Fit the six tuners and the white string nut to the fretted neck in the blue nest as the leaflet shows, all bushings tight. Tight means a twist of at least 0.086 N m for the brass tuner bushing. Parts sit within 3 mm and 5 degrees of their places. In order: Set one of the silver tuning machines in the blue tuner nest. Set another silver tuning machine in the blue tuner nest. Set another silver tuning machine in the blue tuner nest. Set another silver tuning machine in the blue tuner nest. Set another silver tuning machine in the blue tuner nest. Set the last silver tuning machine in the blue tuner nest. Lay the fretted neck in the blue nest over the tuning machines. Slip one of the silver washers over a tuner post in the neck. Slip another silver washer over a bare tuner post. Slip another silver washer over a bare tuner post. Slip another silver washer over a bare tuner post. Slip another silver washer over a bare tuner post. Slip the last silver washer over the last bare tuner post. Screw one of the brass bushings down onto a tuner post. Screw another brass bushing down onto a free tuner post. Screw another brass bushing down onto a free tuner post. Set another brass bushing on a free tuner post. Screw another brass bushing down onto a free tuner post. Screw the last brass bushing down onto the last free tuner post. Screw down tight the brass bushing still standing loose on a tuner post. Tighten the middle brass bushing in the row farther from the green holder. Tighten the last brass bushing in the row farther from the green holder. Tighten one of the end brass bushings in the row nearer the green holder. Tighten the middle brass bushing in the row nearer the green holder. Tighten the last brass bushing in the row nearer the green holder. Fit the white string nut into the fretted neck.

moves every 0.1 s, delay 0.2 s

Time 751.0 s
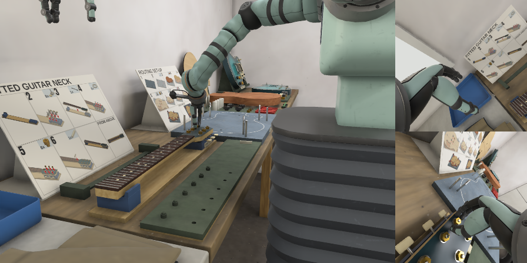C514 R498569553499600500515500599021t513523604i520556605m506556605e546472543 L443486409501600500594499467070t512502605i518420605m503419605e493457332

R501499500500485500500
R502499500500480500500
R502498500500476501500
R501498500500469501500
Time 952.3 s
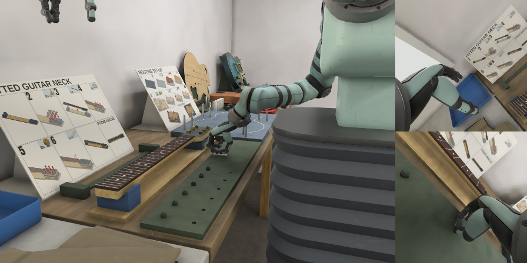C514 R516582504500600499405500531000t515531591i516547592m506536563e602529536 L443486408501600500594499467070t512502605i518420605m503419605e493457332

R503498502500493500500t500493500i499507500
R502498502500493500500t500496500i500502500
R502499501500494500500t500494500i499505500
R501499501500495500500i500501500
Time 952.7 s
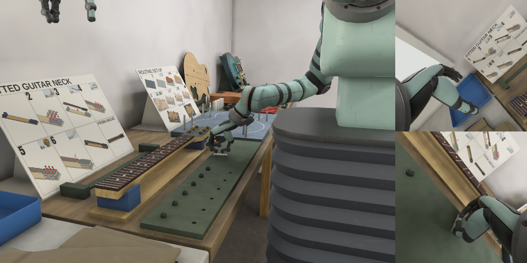C514 R517581505499600499402499522005t515527591i515553592m506536563e603525539 L443486408501600500594499467070t512502605i518420605m503419605e493457332

R501499501500497500500t499494500i499506500
R501500500t499491501i499511500
R501501499t498487501i498514499
R501501499t499490500
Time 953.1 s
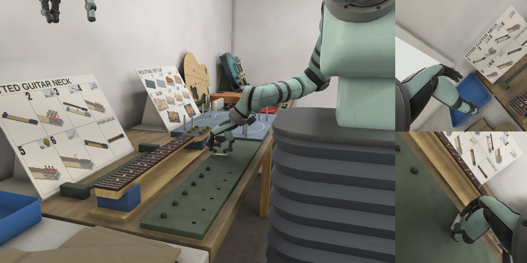C514 R517582505499600499401499517014t514520591i514558592m506536563e603524540 L443486409501600500594499467070t512502605i518420605m503419605e493457332

R501502500t499493499
R501502500
R501502499i500501500
hold
